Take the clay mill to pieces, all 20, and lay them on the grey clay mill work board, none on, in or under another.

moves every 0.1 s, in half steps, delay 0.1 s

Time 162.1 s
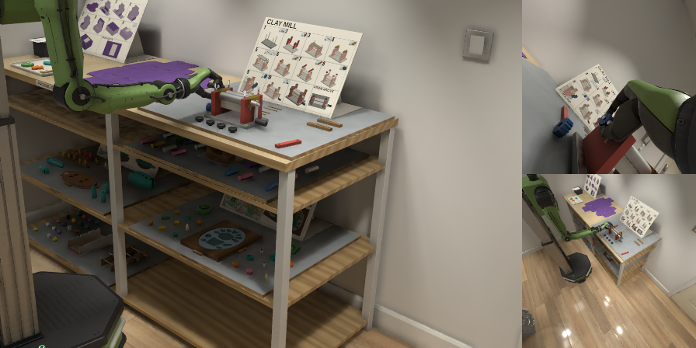C522 R471637766575554538528422556012t516527624i515565625m507543572r490540564e375620685

R475500519m500500497r500500497
R465500526498500502500t501508498i501493498m500500497r500500497
R461502522492500506500
R464510504481500515500m500500497r500501497
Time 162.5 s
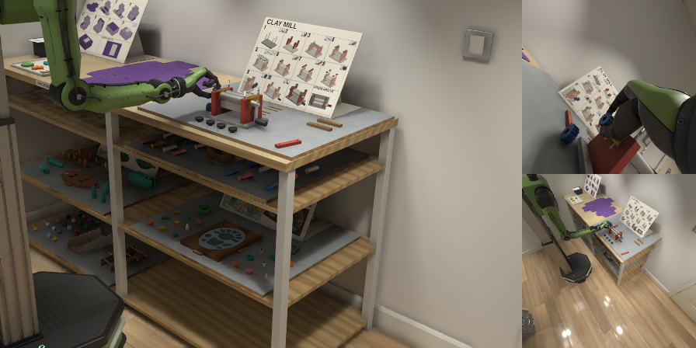C522 R467637769575555537529423556011t515528624i515566625m507543568r490540561e371620688

R469516485469498523500
R473518475463496528500
R475518473461494528500m500501498r500501499
R473522475461494530500
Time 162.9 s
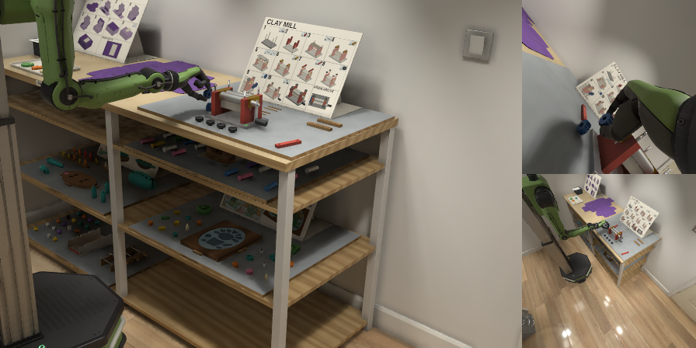C522 R460641767565571526538440570011t515528624i515566625m507543566r490541558e366620688

R475522475461492532500
R475522477459492532500
R477524477461492530500
R483530483473494523500t501508498i501492498
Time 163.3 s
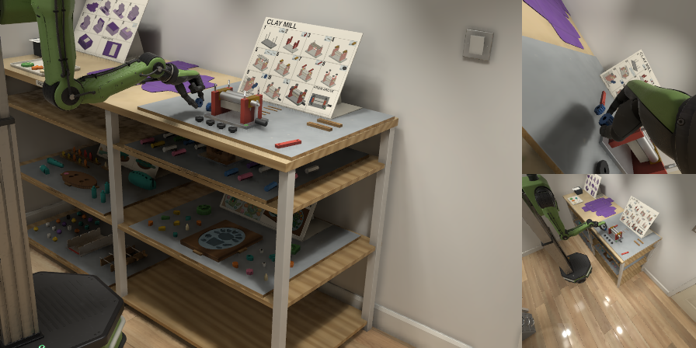C522 R454646761547588506543471585012t515528624i515566625m507544564r490542557e368620690

R492532490485496513500i501493498m500501499r500501499
R496522496
R498508498498500502500
R500502500
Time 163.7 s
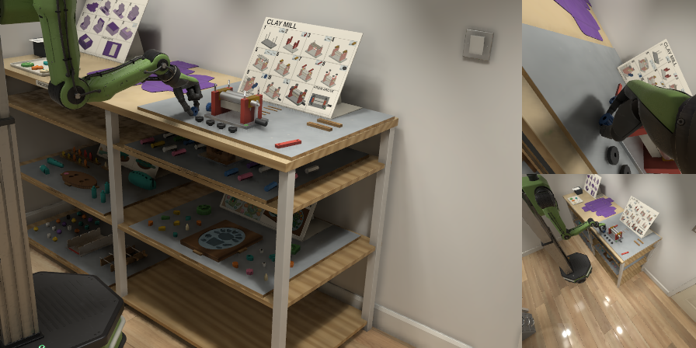C522 R451652758537593495543488590012t515528624i515566625m507545563r490543556e370620691

hold
Rt501505499i501494499
R500498500t500502500i500498500
Rt500499500i500501500
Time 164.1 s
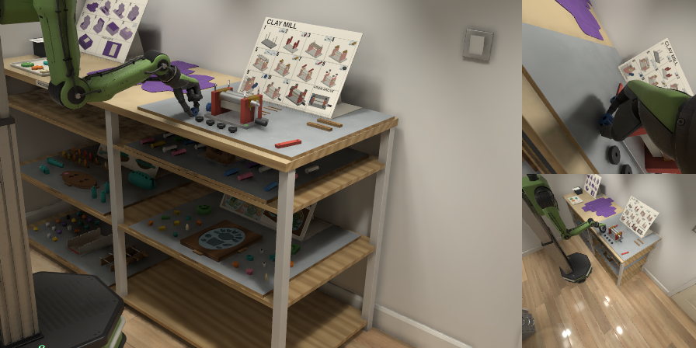C522 R451652758536593495543488589012t516528624i515566625m507545563r490543556e371620691

Rt500498500i500502500
Rt500497500i500503500
Rt500496500i500504500
Rt500496500m500499504r500499503
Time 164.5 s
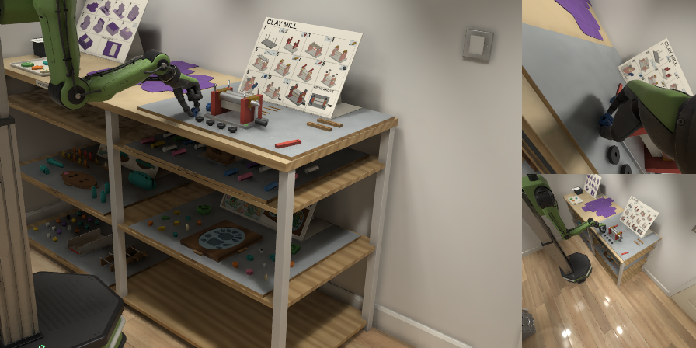C522 R451652758536593495543488589016t515526624i515568625m507545563r490543556e371620691

Rm500498507r500498506
Ri500501500m500498508r500497507
Rm499500506r500499505
Rm499500504r500499504
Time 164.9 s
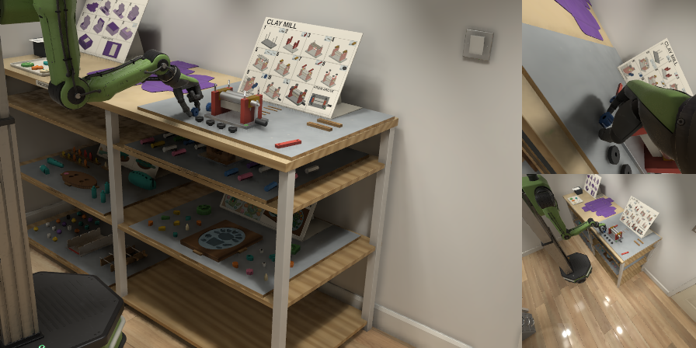C522 R451652758536593495543488589020t515522624i515572625m507543570r490541562e371620691

hold
R500496500
R500478500
R500454500
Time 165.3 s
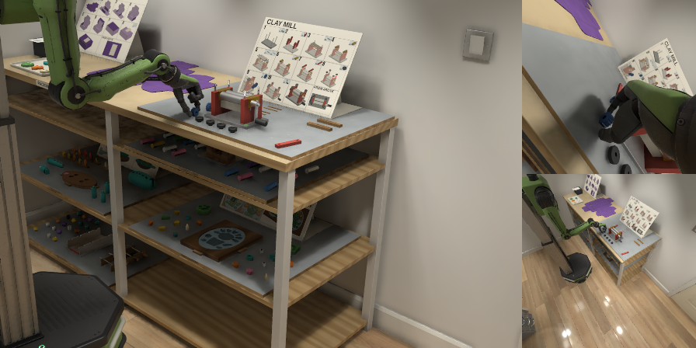C522 R451652758536593495543488589021t515522624i515572625m506543573r490540566e371620691

R500424500
R502402500498500502500
R516394493494500502500
R533404486488502503500
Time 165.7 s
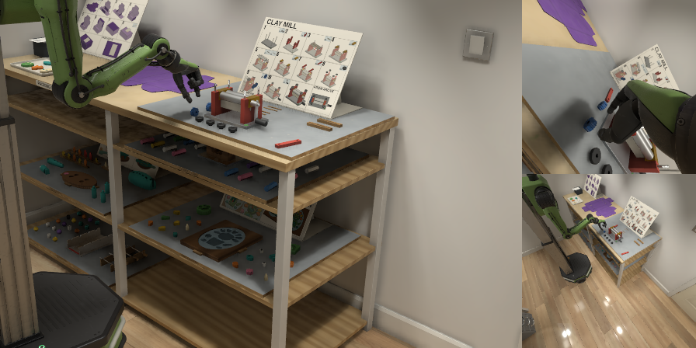C522 R451637758536593495543488590021t515522624i515572625m506543573r490540566e374620694

R563430475478508507500
R588458464471514513500
R604480457463520522500
R608488457461526530500
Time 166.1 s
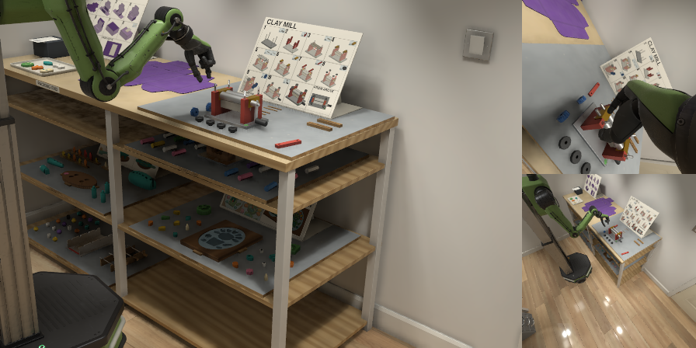C522 R462622753531593480548503588021t515522624i515572625m506543573r490540566e394615699

R604490457465528532500
R598490457471530531500
R594490458477530527500
R588494460483528523500
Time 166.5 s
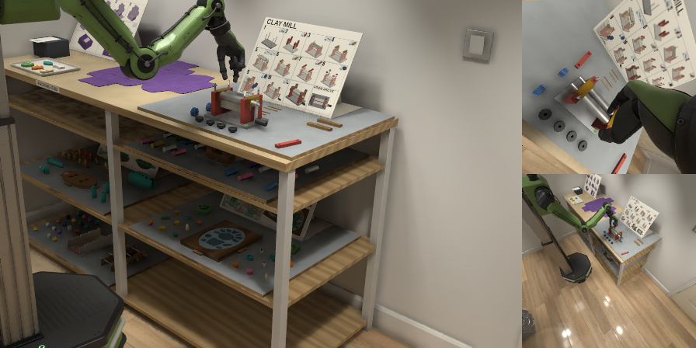C522 R483620743503589454559536572021t515522624i515572625m506543573r490540566e420600705

R582514462489526515500
R572536465494522508500
R547550476498514502500
R520550489
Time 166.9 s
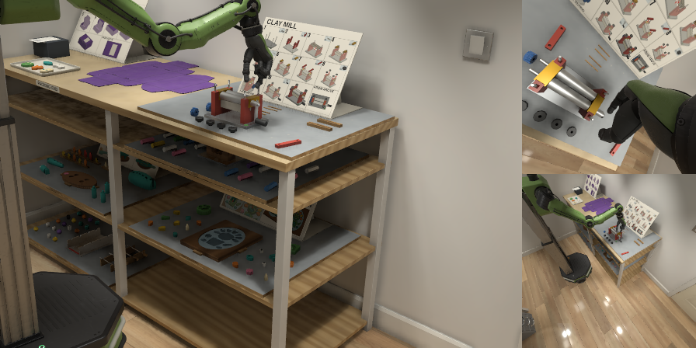C522 R500622734481583447566550556021t515522624i515572625m506543573r490540566e434584708

R504534498
hold
hold
R500502502
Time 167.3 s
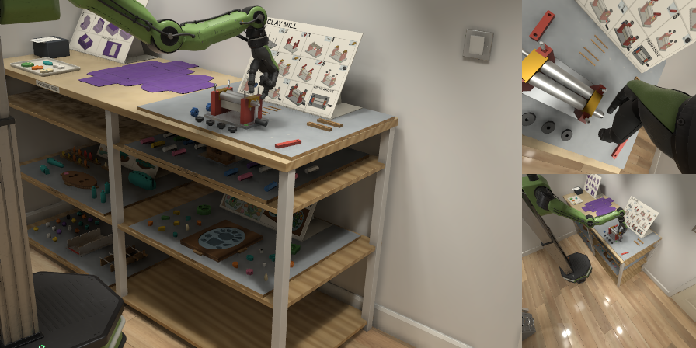C522 R502629733480583448567550555021t515522624i515572625m506543573r490540566e435584708

R500504502
R498516504
R496532506500500502500
R496540506
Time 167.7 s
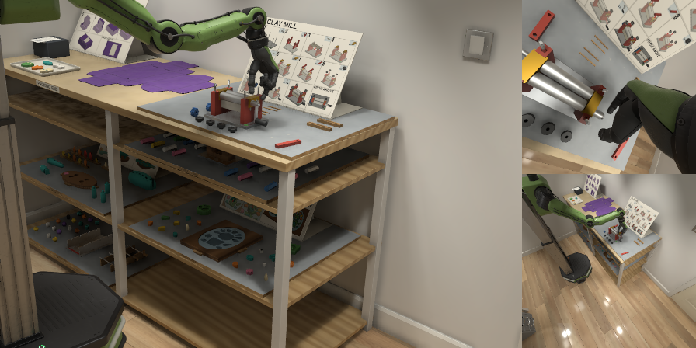C522 R502630733481583448567550555021t515522624i515572625m506543573r490540566e435584708

R496538508502500500500
R496524506
hold
R500500500
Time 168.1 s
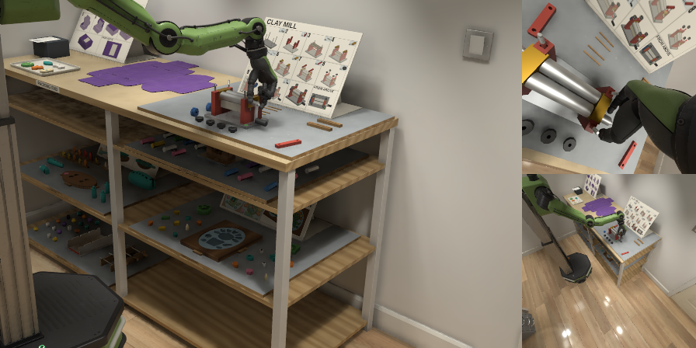C522 R501637735480583449567550555021t515522624i515572625m506543573r490540566e434585709

hold
Rt500504500i500496500
Rt500505500i500495500
Ri500495500
Rt500504500i500495500
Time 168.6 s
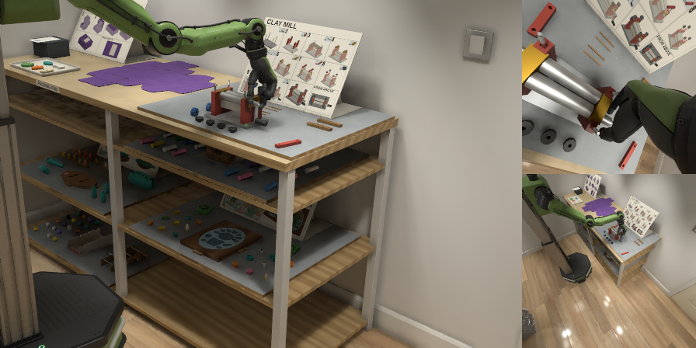C522 R502638735480584449567550555016t515525624i515570626m506543573r490540566e434585709

Rt500504500i500495500
Rt499504500i500495500
Rt499504500i500494500
Rt499504500i500494500
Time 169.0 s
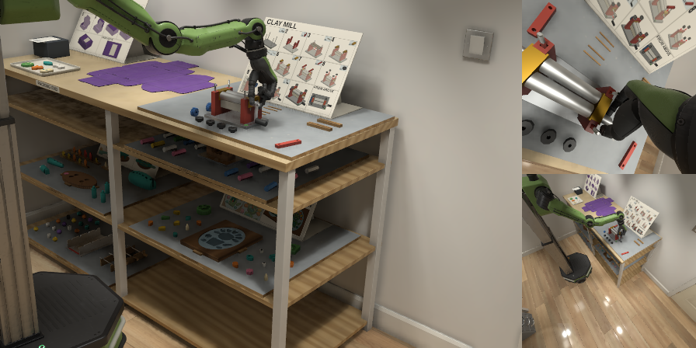C522 R502637735480584449567550555009t515530624i515564626m506543573r490540566e434585709

Rt500504500i500496500
Rt501503499i501495498
Rt502510497i502489496m500500498r500501498
Rt502516494i503483493m500500497r500500497
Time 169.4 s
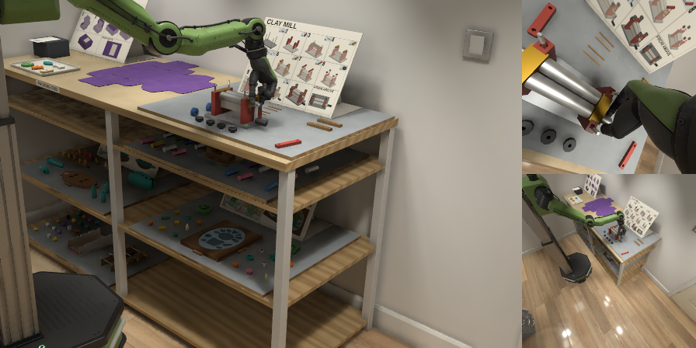C522 R502637735480584449567550555006t515531625i515561626m506543574r490540566e434585709

R502500498t501517494r500500497
R512500489498500500500t501517494i503483494m500500497r500500497
R523498481m500500497r500500497
R533498474498498500500m500500497r500500497
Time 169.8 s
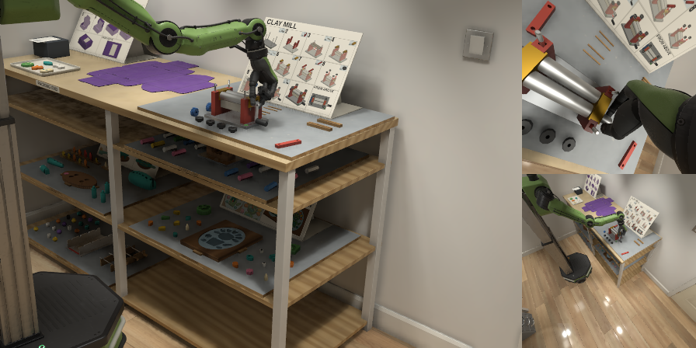C522 R502638734480583448567550555004t515532624i516559625m506543571r490540562e434584709

R535498470498500498500m500500497r500500497
R526500465500508490500
R512504461501514484500m500500497r500501498
R496506462503516476500
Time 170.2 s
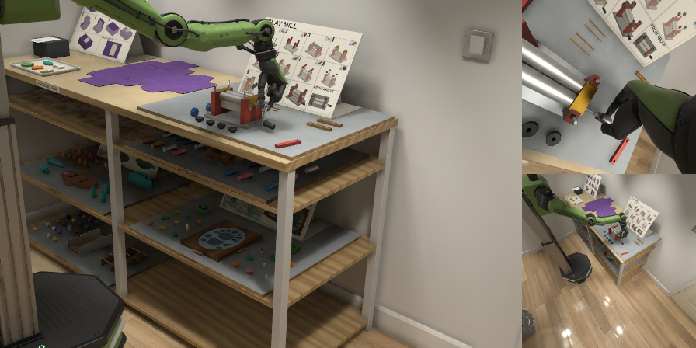C522 R509638728481583448569549553004t515533624i517560626m506544567r490540558e438580707

R486506467509514468500t502516495m500500497r500501498
R479506471512508459500
R477506471516502455500
R475508469520496449500m500501499r500502499
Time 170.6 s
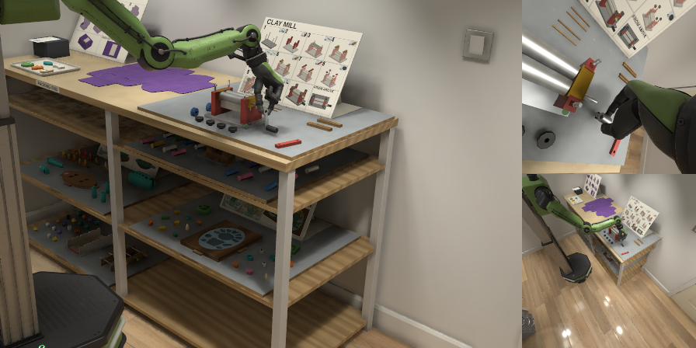C522 R508639721496589454583529548004t515533624i517560626m506544564r490542556e428596693

R474510465526490447500
R472510463530486451500
R472514461532484456500
R477524469535484468500
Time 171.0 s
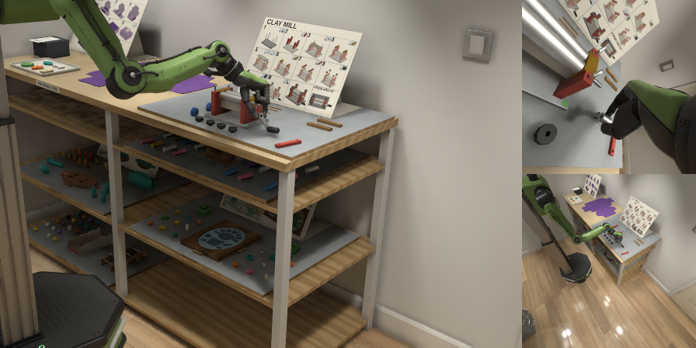C522 R504641714531590470583489554004t515533624i517560626m506545563r490543555e412607669

R485532479535486478500
R489534482533486486500
R489532482532486489500
R489530484530488493500
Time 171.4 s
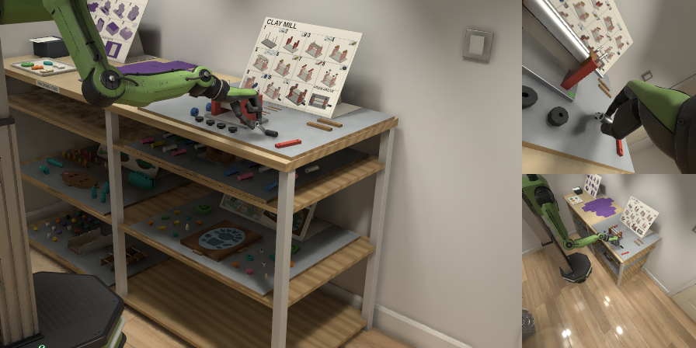C522 R501646710549587497573461556004t515532624i517560625m506545563r490544555e403605651

R493528488524490495500
R498520492512494497500t502518494
R500514496
Rt502518494i502485494
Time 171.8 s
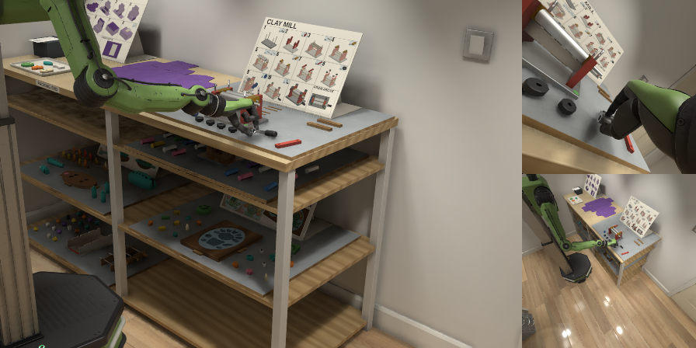C522 R499650708553583516566448554006t516531625i517559625m506545563r490544555e401604646

hold
Rt501514496i501489496
Rt500505499i501496499
Rt500499500i501501500
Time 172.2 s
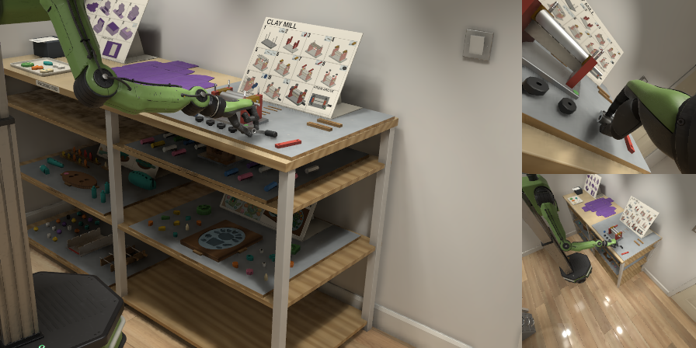C522 R499650708553583516566447554006t517530625i516559625m506545563r490544555e401604646

R500508500t500499500i500503501
Rt500498499i500504500
R500502500500500500500t500496500i500504500
Rt499492500i499509500m500499505r500498504
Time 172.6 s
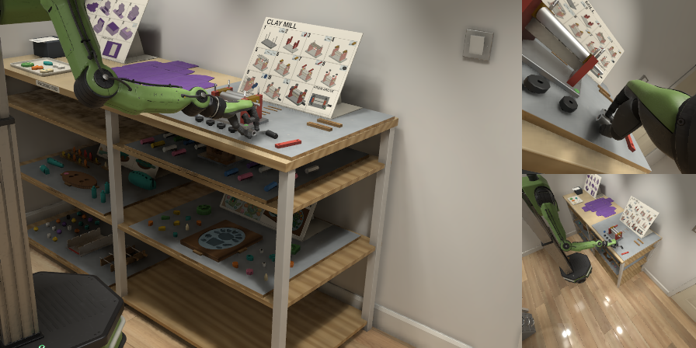C522 R499651708553584515566448554009t516529625i516561625m506545563r490544555e401604646

Rt499491500m500499506r500497506
R500502500t499491500m500500506r500498507
Rt499491500m500500506r500499506
Rt499491501m500500505r500500504
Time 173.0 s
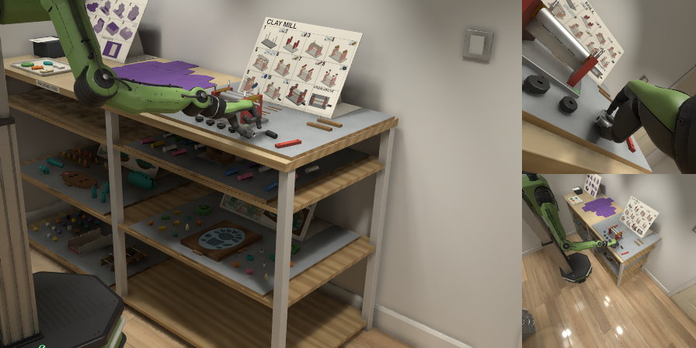C522 R499651708553583516566448554016t515525624i516570625m506544568r490541561e401604646

Rm500499503r500500503
R500500498t499491501m500500502
R500484496498504504500
R504466492496510508500
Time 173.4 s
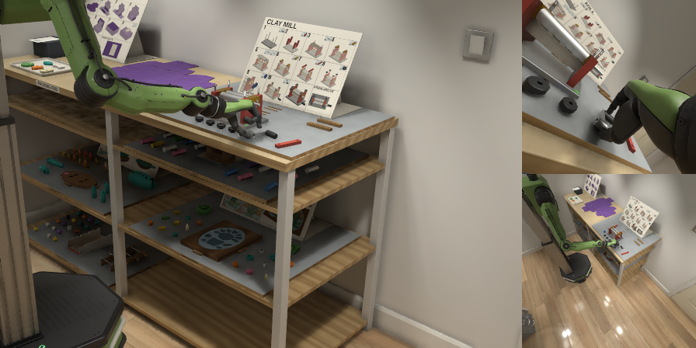C522 R499651708553583516566448554018t515523624i515570625m506543573r490541566e401604646

R509452484497522514500t500499501
R511448475497534520500t501505500
R513452469499544522500t501506500
R515458469503550524500
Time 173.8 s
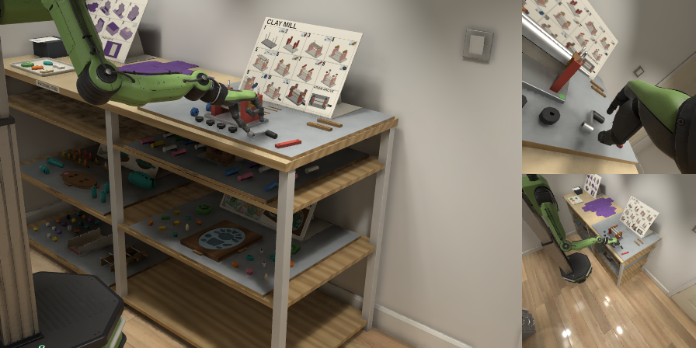C522 R500642704546589507578456544024t514518625i515570625m506543574r490541566e404600642

R515462469505554522500
R515464469505556522500t500501500
R515464469507558520500t500501500
R515466471509558520500
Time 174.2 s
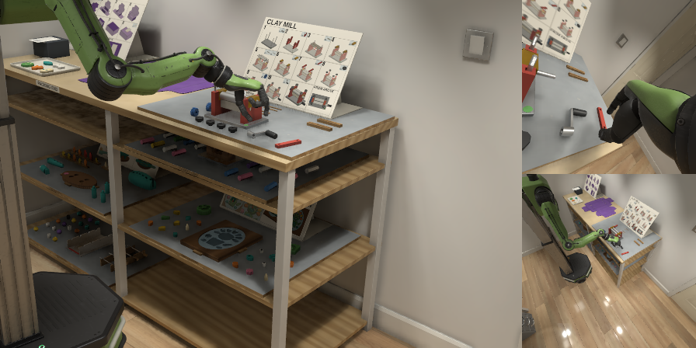C522 R502635697531595495595470510020t515522624i515570625m506543574r490541566e410599646

R513468471509558520500
R513470473509558520500
R513472473509558520500
R511474473509558522500
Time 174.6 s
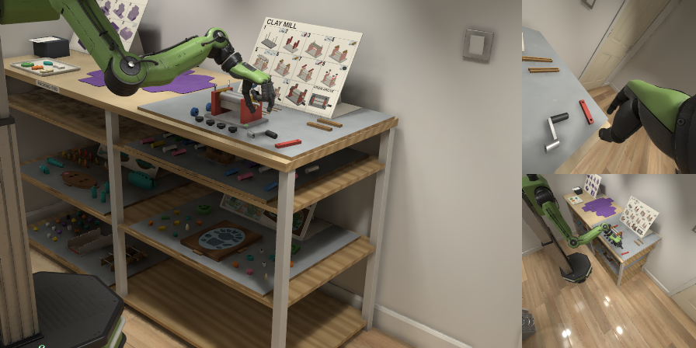C522 R504628692514599493593484467019t515523624i515570625m506543574r490541566e419598655

R511476475509556524500
R511478477507554524500
R509480480507548524500
R505486484505540522500
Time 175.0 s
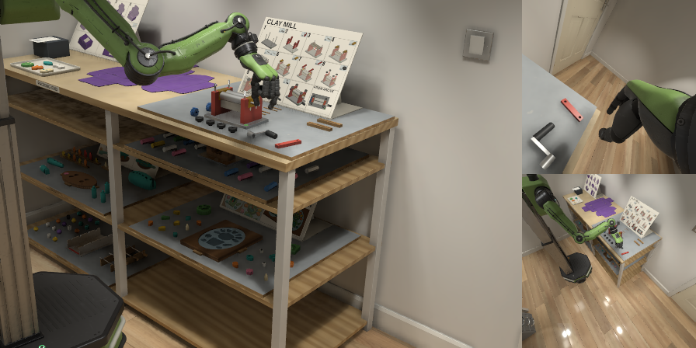C522 R506624687496600497573501432019t515523624i515570625m506543574r490541566e429593666

R502492490503524514500
hold
hold
hold
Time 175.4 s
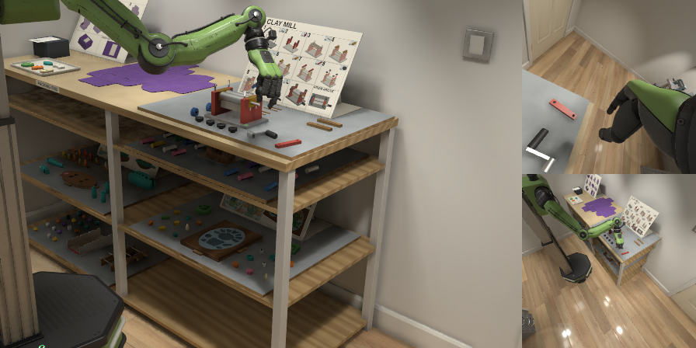C522 R507622685485599502558511419019t515523624i515570625m506543574r490541566e434588672

hold
hold
B499500504
B497500516
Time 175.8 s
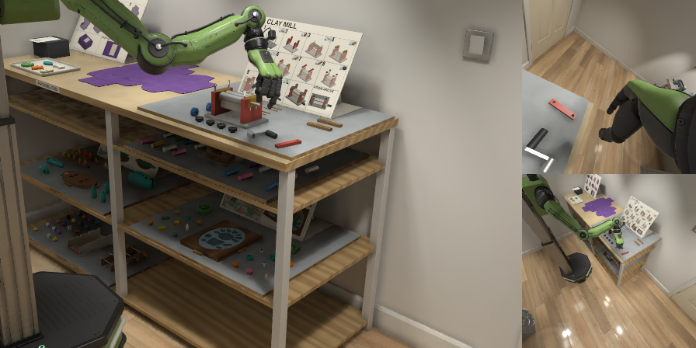C522 R507622685485599502558510420019t515523624i515570625m506543574r490541566e434588672

B495500534
R498498504 B492500551
B490499562
R498500504500498500500 B489499568
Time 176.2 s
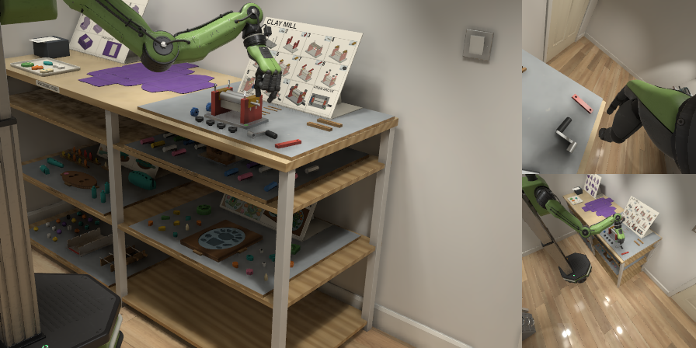C522 R506622703485599501567511426019t515523624i515570625m506543574r490541566e435588680

B490499567
R500500500500500500500 B490499562
B492500551
R500500498 B494500536
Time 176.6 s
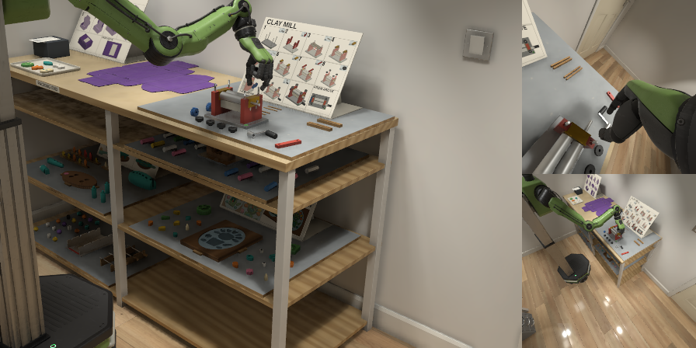C522 R500622734485599498580511441019t515523624i515570625m506543574r490541566e435589698

B497500518
R502500498
hold
R502500500
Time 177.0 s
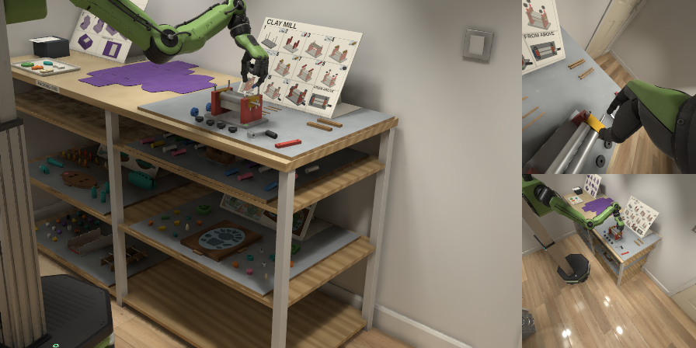C522 R498622741485599497583510445019t515523624i515570625m506543574r490541566e434589704

hold
hold
R498516500502506498500
R496534498506512494500
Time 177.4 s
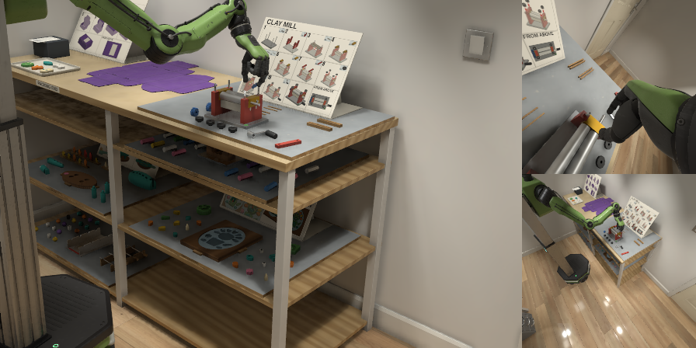C522 R498622741486599497582510444019t515523624i515570625m506543574r490541566e434588704

R494548498508514494500
R496550498506512494500
R498542498506508496500
R498530500
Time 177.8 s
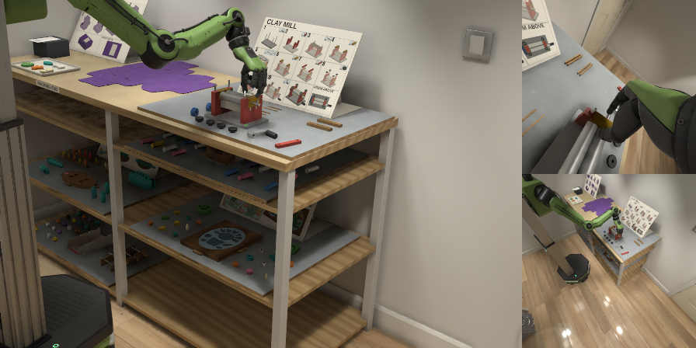C522 R498632741490599502577510437019t515523624i515570625m506543574r490541566e432592702

R498516500
hold
hold
Rt498499500
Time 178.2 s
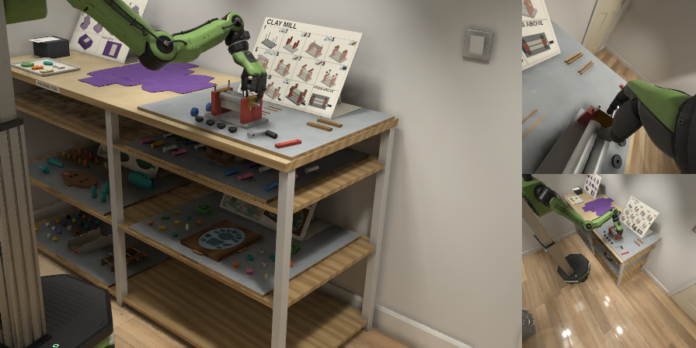C522 R498634741491599504577510437018t517523624i515570625m506543574r490541566e431593702

Rt498504500i499496500
hold
R498506496i500495500
Rt499505500i501495500
Rt499505500i501495500
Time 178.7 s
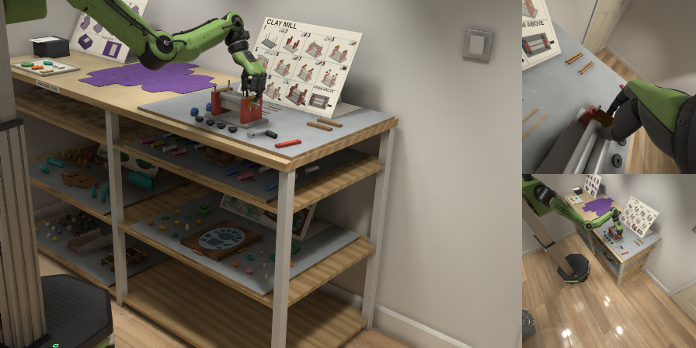C522 R497634742491599504577510437015t516525625i515567626m506543574r490541566e431593702

Rt499506500i500500499
Rt499507499i500500499
Rt499508499
Rt499508499i500501500
Rt499508499
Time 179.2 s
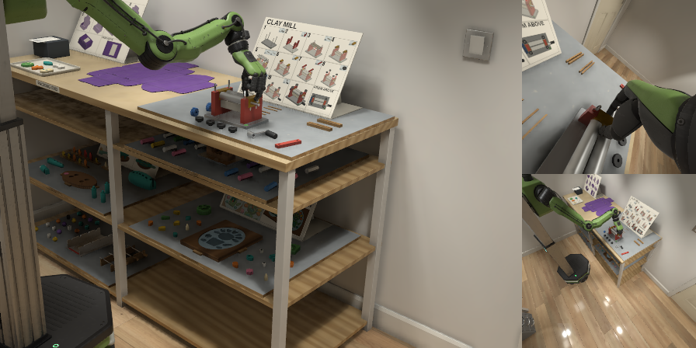C522 R497634742490599504577510437013t516527625i515567625m506543574r490541566e431593702

Rt499509499
hold
Rt500509499i499500500
Rt500510499
hold
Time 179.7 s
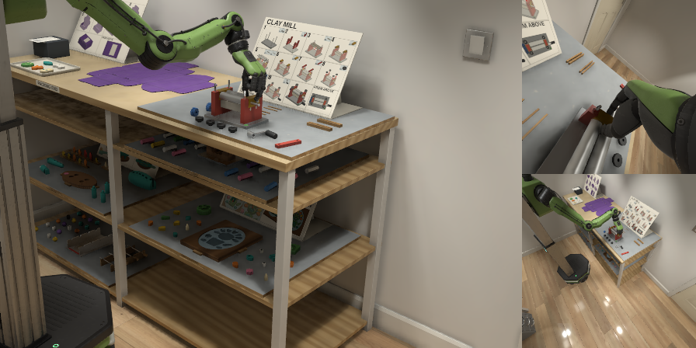C522 R497633742490599504577510437012t515528626i515568625m506543574r490541566e431593703

Rt499511498
Rt499512498
hold
Rt500512498
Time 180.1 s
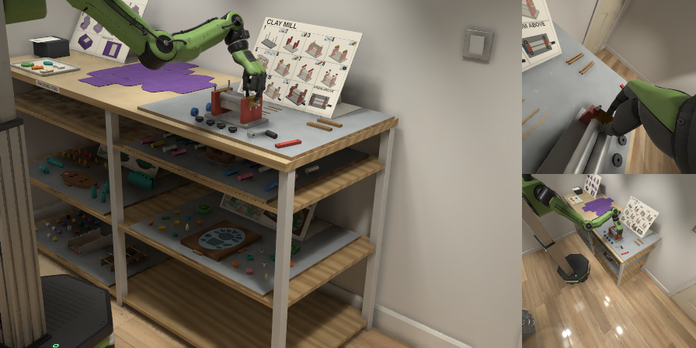C522 R497633742490599504577510437010t515531626i515569625m506543574r490541566e431593703

Rt500509498i501498500
Rt500513496i501493499m500500499r500500499
Rt501519494i502487497m500500497r500500497
Rt502525491i503482495
Rm500500497r500500497
R500502492m500500497r500500497
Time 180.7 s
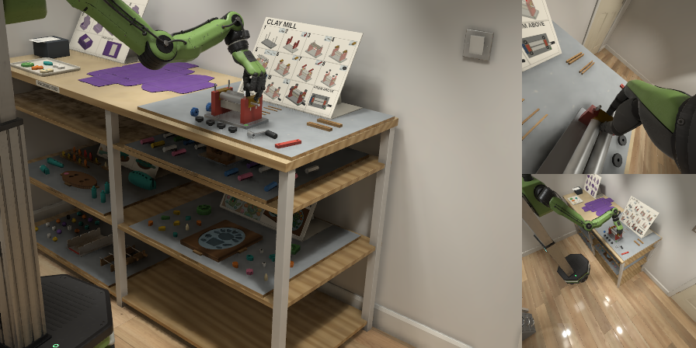C522 R497633742490599504577510437005t516534625i516566625m506544572r490541563e431593703

R502492492m500500497
R502474492496498500500m500500497r500500497
R500452496496494500500m500500497
R500440496494490500500m500500497r500501497
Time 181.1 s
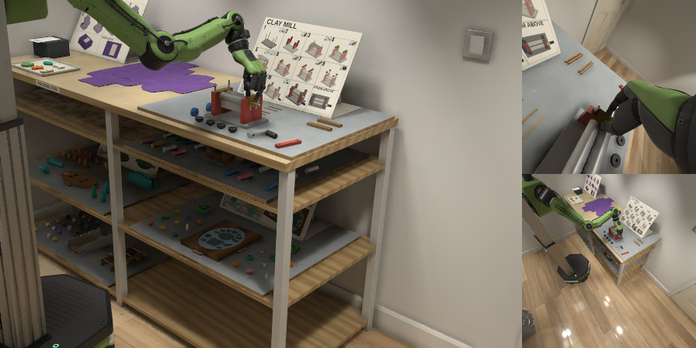C522 R497632741490599503577510437005t516535625i516566625m506544568r490541560e431592702

R502442498494488502500
R502460500494490504500t501520493m500501497r500501498
R502482502498494502500
R498496502t502520493r500501499
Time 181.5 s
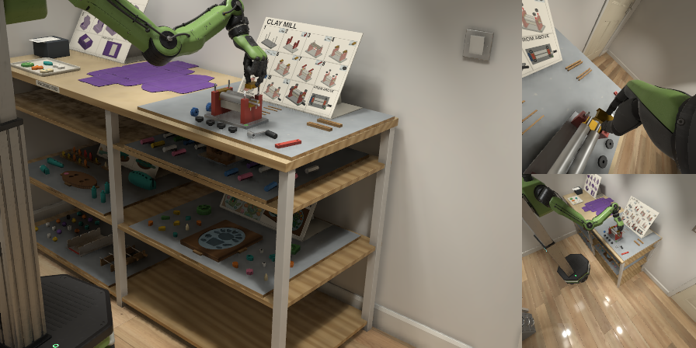C522 R497621741488599499581509443004t515536625i516567626m506544564r490542557e434589702

hold
R498498500
R500498498
B500500502
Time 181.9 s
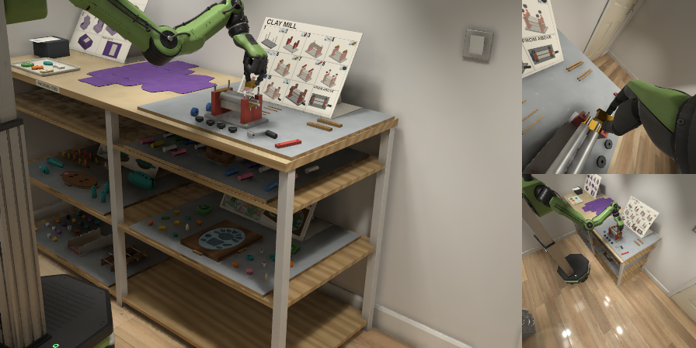C522 R497621741488599498582509443005t515536625i516567626m506545563r490543556e434589702

R500500500 B499500510
R500500500500500500500t503519493 B498500525
R498498502 B498500543
R496498504 B497500557
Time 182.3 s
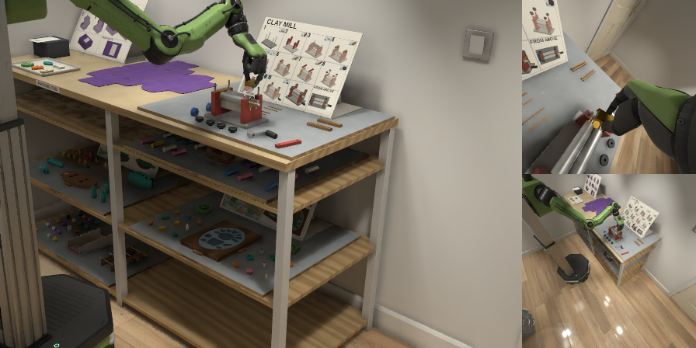C522 R496621746488599498584509446005t515536625i516567626m506545563r490543556e434589705

B496500566
B496500567
R498498498 B496500563
B497500553
